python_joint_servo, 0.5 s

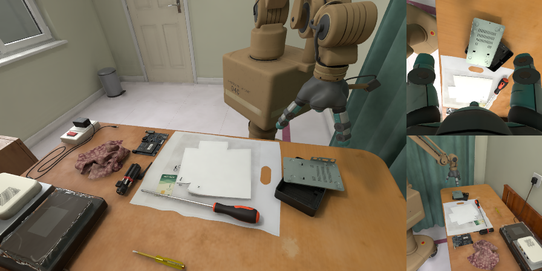R joints -60 37 137 0 90 32, 307 474 195, 0 0 -100, 89 46 0, 133, tips 0 -80 120, 70 40 120, -70 40 120. Torso joints 122. Camera 726 715 508, -32 -71 -62, -87 48 -10
arm.servo_j([-1.042, 0.647, 2.389, 0.001, 1.572, 0.560])
arm.gripper.move(0.133)
arm.move_thumb(0.000, -0.080, 0.120)
arm.move_index(0.070, 0.040, 0.120)
arm.move_middle(-0.070, 0.040, 0.120)
torso.move(0.122)

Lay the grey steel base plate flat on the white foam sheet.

arm.servo_j([-1.072, 0.735, 2.404, 0.002, 1.571, 0.973])
